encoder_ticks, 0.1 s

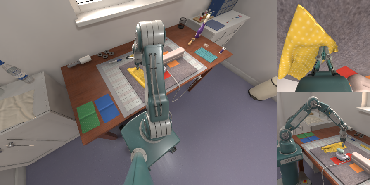R joints 22 39 98 0 43 -63, 512 -197 27, 0 1 -100, 65 -76 -1, 0. Base. Camera -3 119 665, 41 -26 -88, -54 -84 0
2298,2496,3162,2052,2537,1332,0,0,0,2048

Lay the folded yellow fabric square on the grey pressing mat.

2300,2469,3160,2050,2567,1332,0,0,0,2048
